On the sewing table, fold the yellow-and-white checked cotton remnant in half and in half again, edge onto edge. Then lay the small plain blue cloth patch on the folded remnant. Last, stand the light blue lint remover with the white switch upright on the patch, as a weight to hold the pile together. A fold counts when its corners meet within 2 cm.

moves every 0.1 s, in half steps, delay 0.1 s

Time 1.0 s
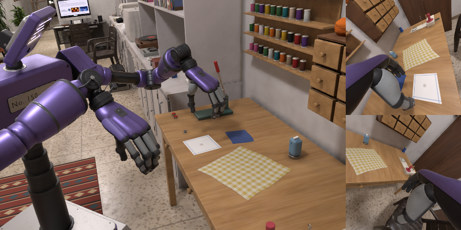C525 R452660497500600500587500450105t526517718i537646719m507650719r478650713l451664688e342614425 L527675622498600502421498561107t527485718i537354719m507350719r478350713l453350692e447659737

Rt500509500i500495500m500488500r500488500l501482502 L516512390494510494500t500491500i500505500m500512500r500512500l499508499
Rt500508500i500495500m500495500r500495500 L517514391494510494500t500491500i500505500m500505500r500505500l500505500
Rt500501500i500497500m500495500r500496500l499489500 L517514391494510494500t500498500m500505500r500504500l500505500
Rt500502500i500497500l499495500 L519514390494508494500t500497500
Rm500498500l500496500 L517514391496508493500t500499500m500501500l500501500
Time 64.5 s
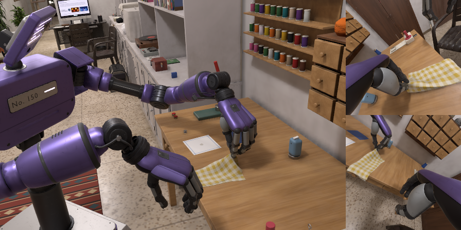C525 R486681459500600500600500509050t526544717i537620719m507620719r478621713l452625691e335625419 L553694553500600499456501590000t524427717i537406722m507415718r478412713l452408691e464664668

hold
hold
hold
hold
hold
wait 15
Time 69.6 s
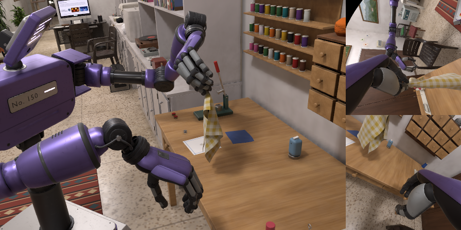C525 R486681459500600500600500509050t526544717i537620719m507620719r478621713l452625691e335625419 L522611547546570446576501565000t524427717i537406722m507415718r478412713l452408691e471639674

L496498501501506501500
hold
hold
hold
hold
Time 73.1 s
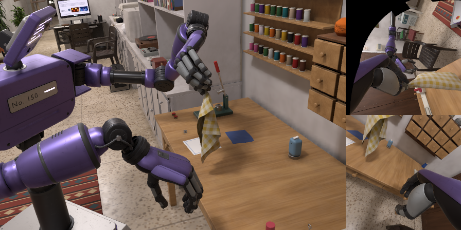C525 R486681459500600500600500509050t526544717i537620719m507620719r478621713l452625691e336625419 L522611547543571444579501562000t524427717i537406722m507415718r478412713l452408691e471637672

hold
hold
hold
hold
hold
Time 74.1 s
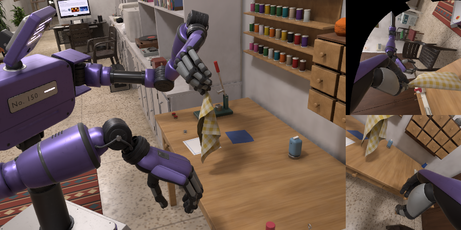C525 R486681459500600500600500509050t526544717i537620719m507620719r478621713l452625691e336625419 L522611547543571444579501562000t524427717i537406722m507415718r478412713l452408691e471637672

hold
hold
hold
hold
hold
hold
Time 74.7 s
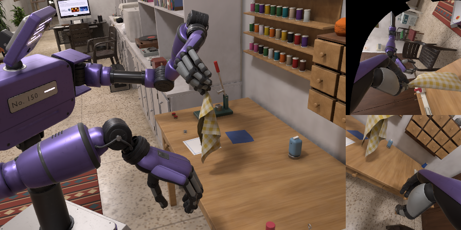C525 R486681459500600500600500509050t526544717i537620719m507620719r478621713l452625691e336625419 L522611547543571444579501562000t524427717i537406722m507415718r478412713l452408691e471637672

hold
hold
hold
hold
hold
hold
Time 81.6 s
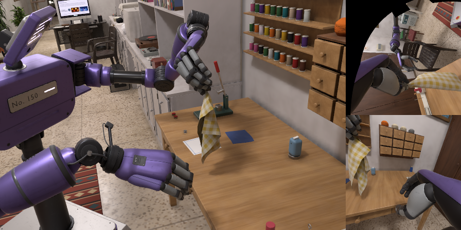C525 R486672478538582542591475466050t526544717i537620719m507620719r478621713l452625691e316646410 L522611547543571444579501562000t524427717i537406722m507415718r478412713l452408691e471637672

R494496537528516486500
R494494537528516486500e497568523
R494496540528516486500e500574528
R495496538528516486500e502584537 L497500500
R495498541527516485500e505592548
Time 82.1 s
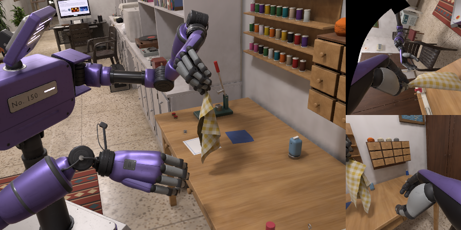C525 R486668487557563553579475445050t526544717i537620719m507620719r478621713l452625691e311665414 L522611547543571444579501562000t524427717i537406722m507415718r478412713l452408691e471638672

R497496540529518483500e505596557
R495496541529518483500
R495496541529516483500
R498496541529516483500
R498496541529518483500
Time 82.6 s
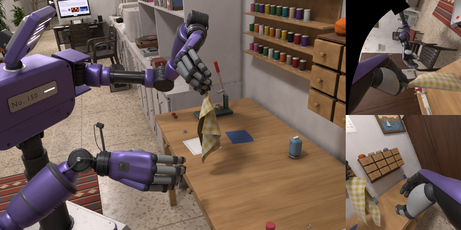C525 R486664497574539555565481427050t526544717i537620719m507620719r478621713l452625691e310690428 L522611547543571444579501562000t524427717i537406722m507415718r478412713l452408691e471638672

R497496542529520483500e513598608
R497494542529520483500
R499494542529518483500
R499496537526518483500e510570619
R498498533523516486500e510546591
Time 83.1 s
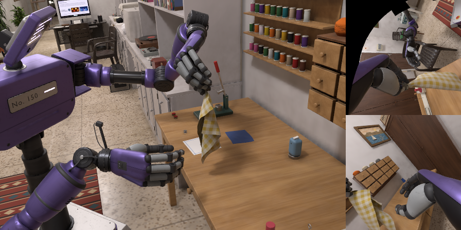C525 R486661506586515549550493414050t526544717i537620719m507620719r478621713l452625691e311715455 L522611547543571444579501562000t524427717i537406722m507415718r478412713l452408691e471638672

R497498525517512489500e512524558
R500500520513508493500e514510534
hold
hold
hold
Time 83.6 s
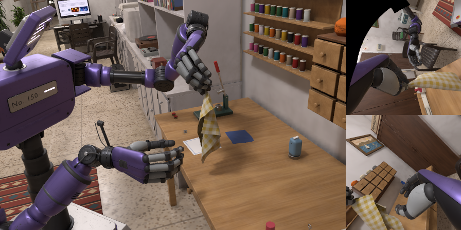C525 R487659510591504542542500409050t526544717i537620719m507620719r478621713l452625691e312722470 L522611547543571444579501562000t524427717i537406722m507415718r478412713l452408691e471638672

hold
hold
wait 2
R497500503
hold
R499500501
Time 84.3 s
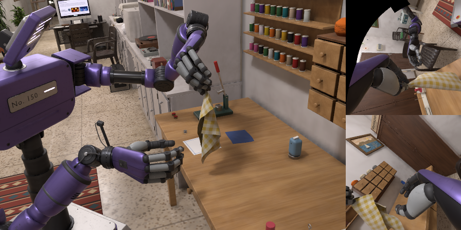C525 R487659511590504543543500410050t526544717i537620719m507620719r478621713l452625691e312722470 L522611547543571444579501562000t524427717i537406722m507415718r478412713l452408691e471638673

hold
hold
hold
hold
hold
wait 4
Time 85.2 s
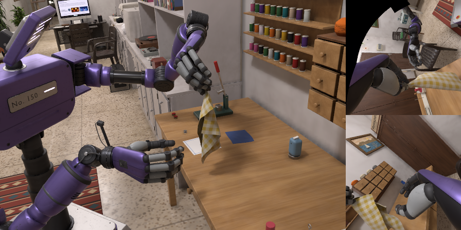C525 R487659511590504543543500410050t526544717i537620719m507620719r478621713l452625691e312722470 L522611547543571444579501562000t524427717i537406722m507415718r478412713l452408691e471638672

hold
hold
hold
hold
hold
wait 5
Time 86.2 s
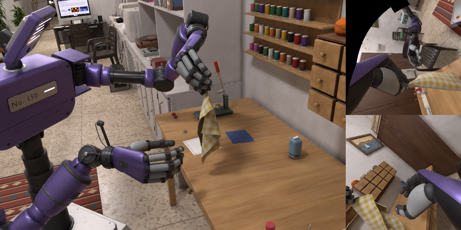C525 R487659511590504543543500410050t526544717i537620719m507620719r478621713l452625691e312722470 L522611547543571444579501562000t524427717i537406722m507415718r478412713l452408691e471638672

hold
hold
hold
hold
hold
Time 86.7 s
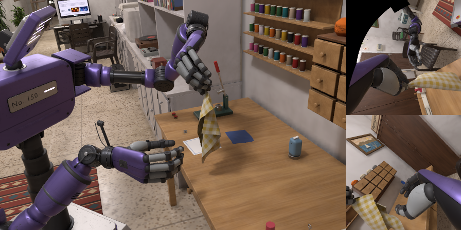C525 R487659511590504543543500410050t526544717i537620719m507620719r478621713l452625691e312722470 L522611547543571444579501562000t524427717i537406722m507415718r478412713l452408691e471638672

hold
hold
hold
hold
hold
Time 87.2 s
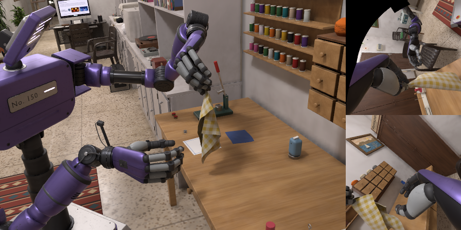C525 R487659511590504543543500410050t526544717i537620719m507620719r478621713l452625691e312722470 L522611547543571444579501562000t524427717i537406722m507415718r478412713l452408691e471638672

hold
hold
hold
hold
hold
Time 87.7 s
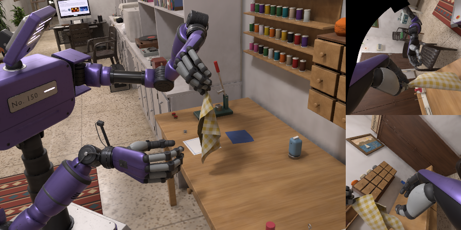C525 R487659511590504543543500410050t526544717i537620719m507620719r478621713l452625691e312722470 L522611547543571444579501562000t524427717i537406722m507415718r478412713l452408691e471638672

hold
hold
hold
hold
hold
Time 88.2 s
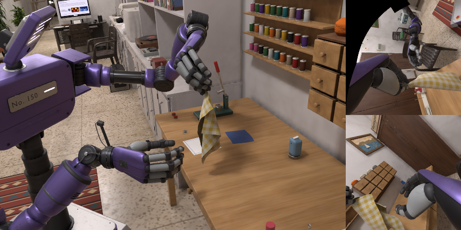C525 R487659511590504543543500410050t526544717i537620719m507620719r478621713l452625691e312722470 L522611547543571444579501562000t524427717i537406722m507415718r478412713l452408691e471638672

hold
hold
hold
hold
hold
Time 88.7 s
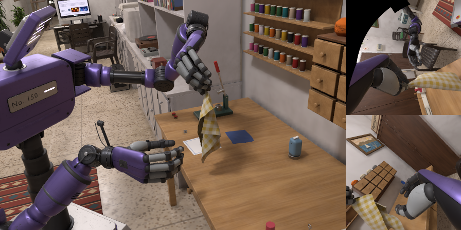C525 R487659511590504543543500410050t526544717i537620719m507620719r478621713l452625691e312722470 L522611547543571444579501562000t524427717i537406722m507415718r478412713l452408691e471638672

hold
hold
hold
hold
hold
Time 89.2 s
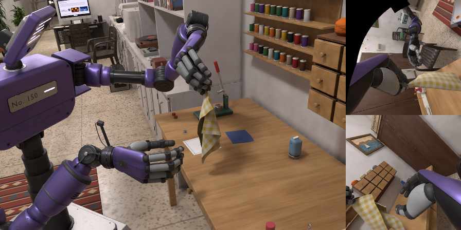C525 R487659511590504543543500410050t526544717i537620719m507620719r478621713l452625691e312722470 L522611547543571444579501562000t524427717i537406722m507415718r478412713l452408691e471638672

hold
hold
hold
hold
hold
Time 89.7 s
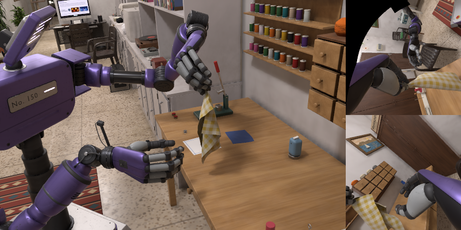C525 R487659511590504543543500410050t526544717i537620719m507620719r478621713l452625691e312722470 L522611547543571444579501562000t524427717i537406722m507415718r478412713l452408691e471638672

hold
hold
hold
hold
hold
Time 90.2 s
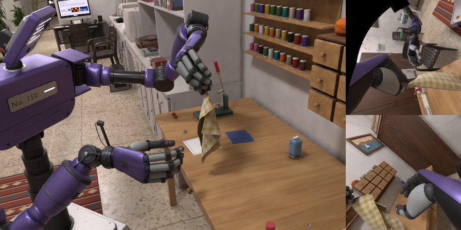C525 R487659511590504543543500410050t526544717i537620719m507620719r478621713l452625691e312722470 L522611547543571444579501562000t524427717i537406722m507415718r478412713l452408691e471638672

hold
R510496513500506500500t500504500i500495500m500495500r500495500l500495500
R522490526500512500500
R536484543500518500500i500495500m500495500r500495500l500495500e564498583
R545484549500522500500t500499500i499500500m501500500e575490594
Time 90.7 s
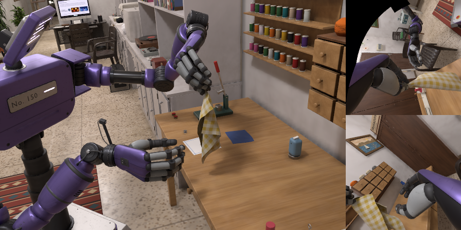C525 R489658513592504539539500408043t527547717i537617719m507616719r478617713l452621691e316723475 L522611547543571444579501562000t524427717i537406722m507415718r478412713l452408691e471638672

R549482553501524499500t500504499i500498499m500499499e587470575
R546480553501524499500t500501500i500499500m500499500e593450544
R542482546500522500500t500503500i500498500e587440524
R535486539501516501500t500508498i500495499m500497499e576440515
R526488527501510501500t500500501i500500501m500500501e559450507
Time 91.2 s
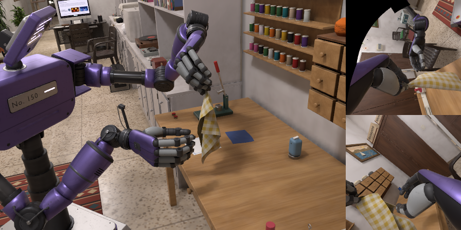C525 R502654524598503519519499402038t527549717i537614719m507614719r478615713l452619691e336715492 L522611547543571444579501562000t524427717i537406722m507415718r478412713l452408691e471638672

R517492520500506503500t500501500i500499500m500499500e544462502
R508496509t499495502i500502501m500501501e525478498
R501498504t500498501i500501500m500501500e510488493
Rm500501500
hold
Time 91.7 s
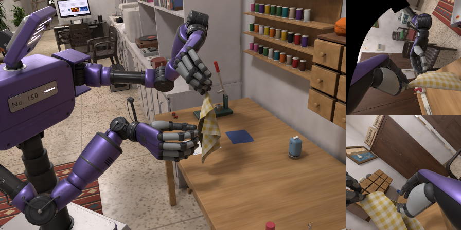C525 R507652528599503512512500401037t526550718i537613719m507614719r478615713l452619691e345708494 L522611547543571444579501562000t524427717i537406722m507415718r478412713l452408691e471638672

hold
hold
hold
hold
hold
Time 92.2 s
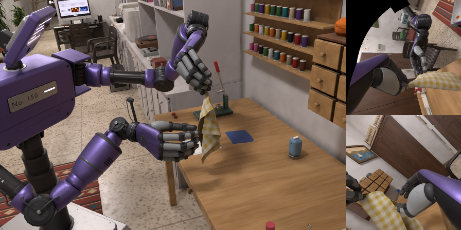C525 R507652528599504513513500401038t526549718i537614720m507614719r478615713l452619691e345708493 L522611547543571444579501562000t524427717i537406722m507415718r478412713l452408691e471638672

hold
hold
hold
hold
hold
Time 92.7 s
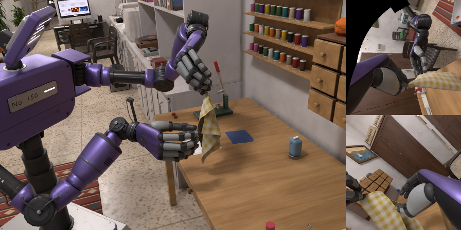C525 R507652528599504513513500401038t526549718i537614720m507614719r478615713l452619691e345708493 L522611547543571444579501562000t524427717i537406722m507415718r478412713l452408691e471638672

hold
hold
hold
hold
hold
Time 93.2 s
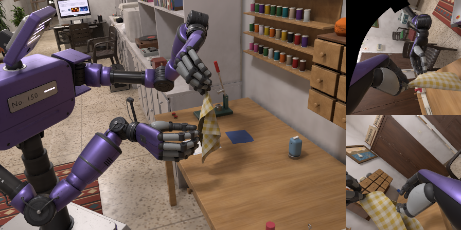C525 R507652528599504513513500401038t526549718i537614720m507614719r478615713l452619691e345708493 L522611547543571444579501562000t524427717i537406722m507415718r478412713l452408691e471638672

hold
hold
hold
hold
hold
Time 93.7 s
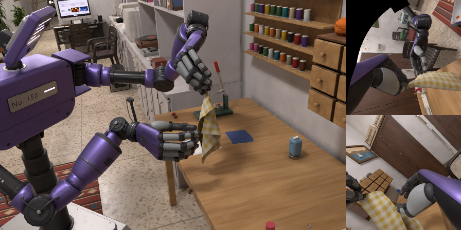C525 R507652528599504513513500401038t526549718i537614720m507614719r478615713l452619691e345708493 L522611547543571444579501562000t524427717i537406722m507415718r478412713l452408691e471638672

hold
hold
hold
hold
hold
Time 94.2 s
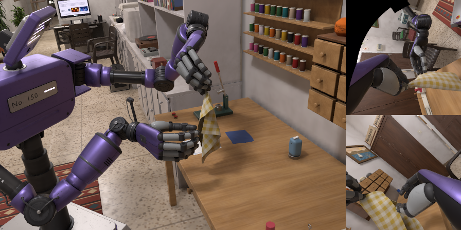C525 R507652528599504513513500401038t526549718i537614720m507614719r478615713l452619691e345708493 L522611547543571444579501562000t524427717i537406722m507415718r478412713l452408691e471638672

hold
hold
hold
R499500501
R507500502e514484495
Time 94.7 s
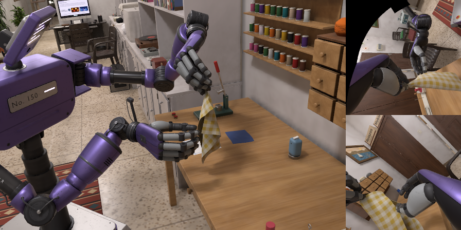C525 R507652528599504513513500401038t526549718i537614720m507614719r478615713l452619691e345708493 L522611547543571444579501562000t524427717i537406722m507415718r478412713l452408691e471638672

R517500503e523472486
R527500502e531460478
R531502503e537452472
R534500503e541444471
R532500505e539444474
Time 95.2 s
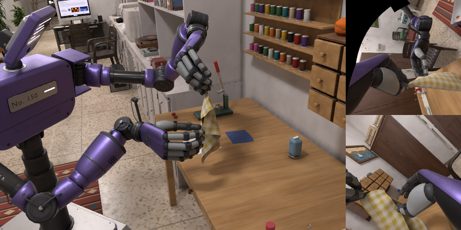C525 R513652528599503512512500401038t526549718i537614720m507614719r478615713l452619691e350701489 L522611547543571444579501562000t524427717i537406722m507415718r478412713l452408691e471638673

R528500503e533450482
R524500502e527460488
R518500502e521466488
R511500500e517472489
Re511480492
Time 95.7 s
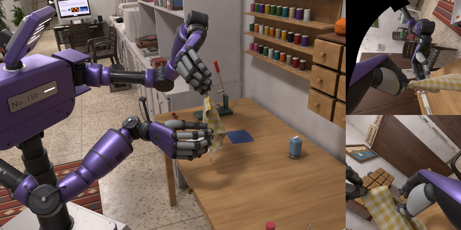C525 R521652529599502512512500401038t526549718i537614720m507614719r478615713l452619691e357690485 L522611547543571444579501562000t524427717i537406722m507415718r478412713l452408691e471638673

hold
R496500501499500501500
hold
hold
hold
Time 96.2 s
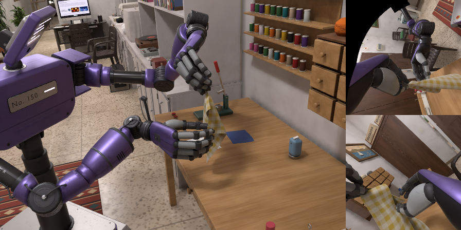C525 R521652529599503512512500401038t526549718i537614720m507614719r478615713l452619691e358688484 L522611547543571444579501562000t524427717i537406722m507415718r478412713l452408691e471638673

hold
hold
hold
hold
hold
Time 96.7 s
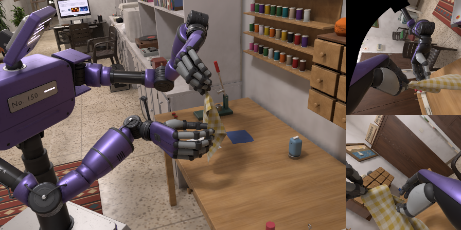C525 R521652529599504512512500401038t526549718i537614720m507614719r478615713l452619691e358688484 L522611547543571444579501562000t524427717i537406722m507415718r478412713l452408691e471638673

hold
hold
hold
hold
hold
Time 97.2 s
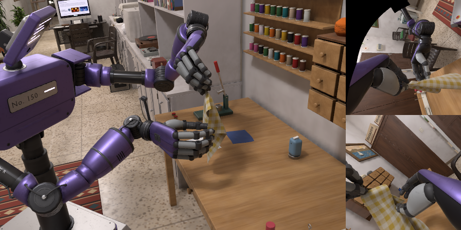C525 R521652529599504512512500401038t526549718i537614720m507614719r478615713l452619691e358688484 L522611547543571444579501562000t524427717i537406722m507415718r478412713l452408691e471638672

hold
hold
hold
hold
hold
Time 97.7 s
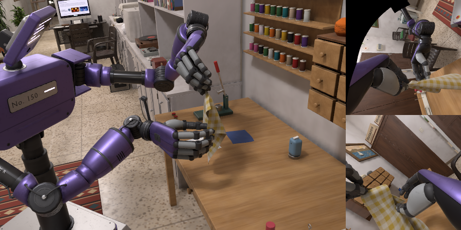C525 R521652529599504512512500401038t526549718i537614720m507614719r478615713l452619691e358688484 L522611547543571444579501562000t524427717i537406722m507415718r478412713l452408691e471638672

hold
hold
hold
hold
hold
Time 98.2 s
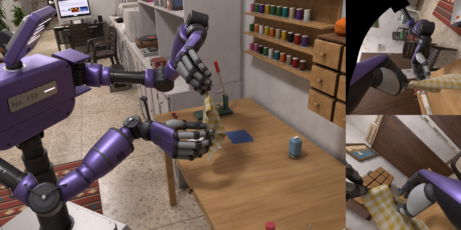C525 R521652529599504512512500401038t526549718i537614720m507614719r478615713l452619691e358688484 L522611547543571444579501562000t524427717i537406722m507415718r478412713l452408691e471638672

hold
hold
Rt500507500i500495500m500495500r500495500l500495500
hold
Rt500507500i500494500m500495500r500495500l500495500
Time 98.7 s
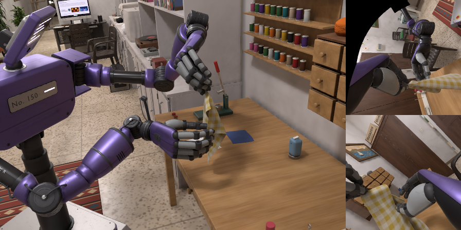C525 R521652529599504512512500401036t526551718i537613720m507613719r478614713l452618691e358688484 L522611547543571444579501562000t524427717i537406722m507415718r478412713l452408691e471638672

Rt500506500i500494500m500495500r500495500l500495500
Rt500505500i500494500m500495500r500495500l500495500
Rt500506500i500494500m500495500r500495500l500495500
Rt500506500i500494500m500495500r500495500l500495500
Rt499506500i500494500m500495500r500495500l500495500
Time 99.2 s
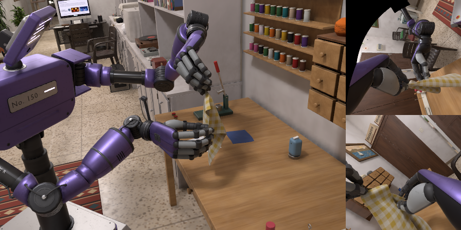C525 R521652529599504512512500401016t527561718i537603720m507604719r478605713l452609691e358688484 L522611547543571444579501562000t524427717i537406722m507415718r478412713l452408691e471638672

Rt499506500i500494500m500495500r500495500l500495500
Rt500506500i500494500m500495500r500495500l500495500
Rt500506500i500494500m500495500r500495500l500494500
Rt500506500i500493500m500495500r500495500l500494500
Rt500508499m500494500r500495500l501494500
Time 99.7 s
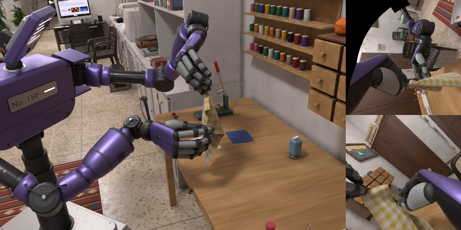C525 R521652529599504512512500401000t526569719i537595720m507597720r478597713l451600691e358688484 L522611547543571444579501562000t524427717i537406722m507415718r478412713l452408691e471638672

Rt500504498i500497498m500494499r500494500l501494500
Rm500493499r500494500l500495500
Rt501515496i499490497m500497498
Rt502525493i499484496m500496497
Rt503534488i498479493m501494495
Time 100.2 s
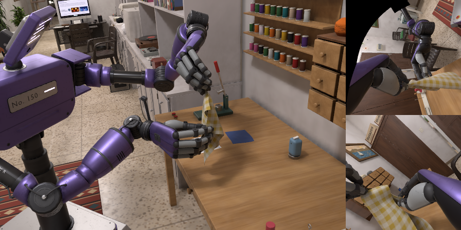C525 R521652529599504512512500401000t526568719i537594721m507591720r478588713l452592691e358688484 L522611547543571444579501562000t524427717i537406722m507415718r478412713l452408691e471638672

Rt503535487m501492496
hold
hold
hold
hold
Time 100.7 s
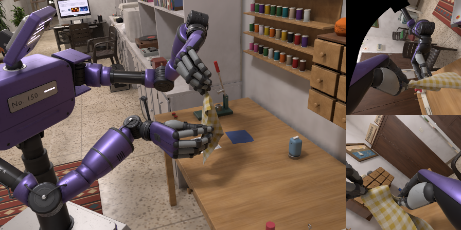C525 R521652529599504512512500401000t526571719i537593721m507593720r478588713l451592691e358688484 L522611547543571444579501562000t524427717i537406722m507415718r478412713l452408691e471638672

hold
hold
hold
hold
hold
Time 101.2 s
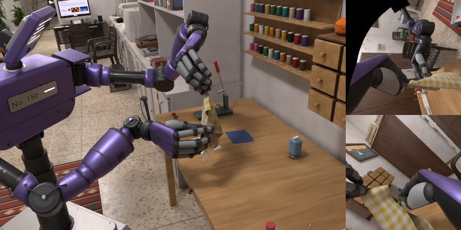C525 R521652529599504512512500401000t526571719i537593721m507593720r478588713l451592691e358688484 L522611547543571444579501562000t524427717i537406722m507415718r478412713l452408691e471638672

hold
hold
hold
hold
hold
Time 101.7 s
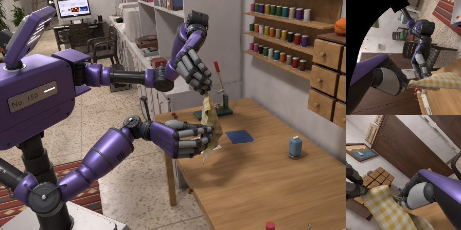C525 R521652529599504512512500401000t526571719i537593721m507593720r478588713l451592691e358688484 L522611547543571444579501562000t524427717i537406722m507415718r478412713l452408691e471638672

hold
hold
hold
hold
hold
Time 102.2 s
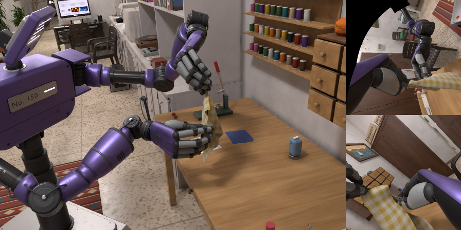C525 R521652529599504512512500401000t526571719i537593721m507593720r478588713l451592691e358688484 L522611547543571444579501562000t524427717i537406722m507415718r478412713l452408691e471638672

hold
hold
hold
hold
hold
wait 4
